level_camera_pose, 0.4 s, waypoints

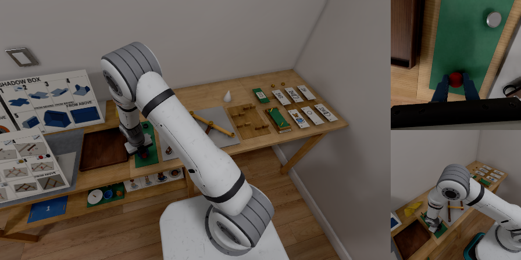R -256 771 426, 0 100 0, 84 0 54, 26. Base. Head -14 53. Camera 803, 0 80 60, 100 0 0
R436693357500600500584500554026 B500500500 E500500

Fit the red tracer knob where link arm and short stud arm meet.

R438676356500600500583500556020
